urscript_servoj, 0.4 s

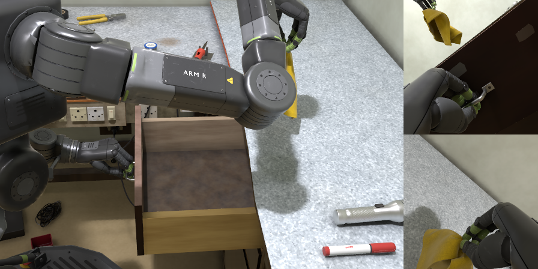R joints 73 44 -43 102 36 -115 68, 544 -328 999, 1 -1 -100, 74 -67 1, 0, tips 21 46 122, 21 61 127, 5 51 125, -13 48 122, -28 49 109. L joints 4 26 -71 103 -77 -23 92, 259 -92 650, 42 -49 -76, -53 55 -65, 0, tips 16 -50 121, 23 -54 125, 5 -47 122, -10 -43 56, -22 -42 51. Torso joints 237. Camera -378 -810 1487, 64 49 -60, 63 -78 4
servoj([1.2662, 0.7764, -0.7476, 1.7849, 0.6313, -2.0090, 1.1945]) # right
rq_move(255) # right
set_thumb([0.021, 0.046, 0.122]) # right
set_index([0.021, 0.061, 0.127]) # right
set_middle([0.005, 0.051, 0.125]) # right
set_ring([-0.013, 0.048, 0.122]) # right
set_little([-0.028, 0.049, 0.109]) # right
servoj([0.0733, 0.4508, -1.2419, 1.8054, -1.3465, -0.4054, 1.5979]) # left
rq_move(255) # left
set_thumb([0.016, -0.050, 0.121]) # left
set_index([0.023, -0.054, 0.125]) # left
set_middle([0.005, -0.047, 0.122]) # left
set_ring([-0.010, -0.043, 0.056]) # left
set_little([-0.022, -0.042, 0.051]) # left
set_torso([0.237])

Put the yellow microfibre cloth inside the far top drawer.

servoj([1.4185, 0.9126, -1.0101, 2.0143, 0.8801, -2.0170, 1.4983]) # right
set_thumb([0.022, 0.080, 0.099]) # right
set_index([0.019, 0.029, 0.113]) # right
set_middle([0.005, 0.041, 0.119]) # right
servoj([0.0719, 0.4524, -1.2416, 1.8086, -1.3439, -0.4058, 1.5954]) # left
set_thumb([0.022, -0.082, 0.099]) # left
set_index([0.019, -0.034, 0.114]) # left
set_middle([0.004, -0.034, 0.113]) # left
set_ring([-0.011, -0.043, 0.056]) # left
set_little([-0.021, -0.042, 0.051]) # left
